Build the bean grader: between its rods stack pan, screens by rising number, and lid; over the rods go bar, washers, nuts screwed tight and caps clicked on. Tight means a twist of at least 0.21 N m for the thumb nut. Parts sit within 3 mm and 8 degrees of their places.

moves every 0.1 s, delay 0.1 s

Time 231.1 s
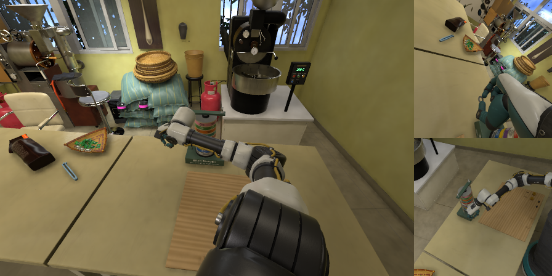C538 R454629405493600507428490569003t517534606i518557608m507545562r490543556l478542551e542595339 E438538

R510457535504518502500
R514456532504518502500
R518454530504517502500
R520453529504517502500
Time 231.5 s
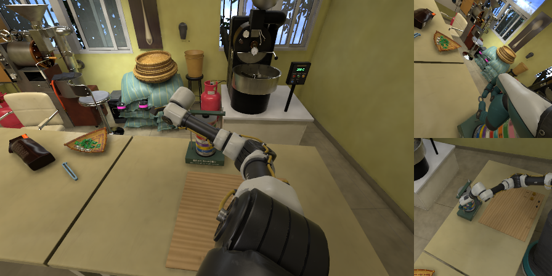C539 R458612419493599513448485584003t517534606i518557608m507545562r490543556l478542551e535593342 E438538

R522455529505517502500
R523458530506517502500
R525467534507516502500
R526476537508515502500
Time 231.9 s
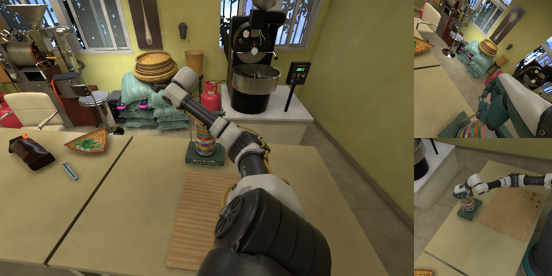C538 R466597431493598520467479592003t517534606i518557608m507545562r490543556l478542551e530588346 E438538

R523490533508511501500
R519502526508508501500
R511511515
R505514505503502500500
